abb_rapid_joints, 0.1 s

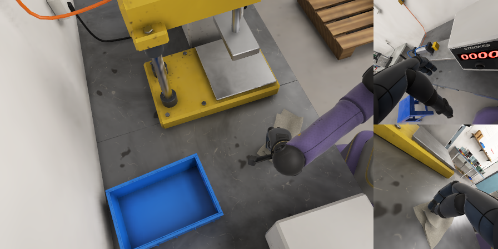R joints 4 0 27 83 -31 -112 129, 235 -448 16, -4 -2 -100, -94 -34 4, 0, tips 17 42 104, 26 43 106, 7 43 106. L joints 32 1 -65 110 -1 -109 65, 353 -41 226, -8 0 -100, -100 0 8, 83, tips 17 11 104, 26 -92 107, 7 -92 107. Torso joints 499. Camera 618 -421 868, -35 -30 -89, -48 87 -11
T_ROB_R: MoveAbsJ [4.2,0.1,26.7,82.8,-30.9,-111.6,128.8], vmax, fine, tool0;
T_ROB_R: g_MoveTo 0.0;
T_ROB_R: Set_thumb [16.8,41.9,104.4];
T_ROB_R: Set_index [26.3,42.9,105.8];
T_ROB_R: Set_middle [7.2,43.0,105.8];
T_ROB_L: MoveAbsJ [32.3,0.7,-65.1,110.1,-1.4,-108.5,64.8], vmax, fine, tool0;
T_ROB_L: g_MoveTo 82.6;
T_ROB_L: Set_thumb [16.8,10.8,104.2];
T_ROB_L: Set_index [26.3,-91.8,106.5];
T_ROB_L: Set_middle [7.2,-91.8,106.5];
Set_torso [499.0];

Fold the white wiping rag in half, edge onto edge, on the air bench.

T_ROB_R: MoveAbsJ [4.3,0.1,26.7,82.6,-30.8,-111.4,128.9], vmax, fine, tool0;
T_ROB_R: Set_thumb [22.7,75.3,82.0];
T_ROB_R: Set_index [26.3,19.2,88.9];
T_ROB_R: Set_middle [7.2,29.6,97.9];
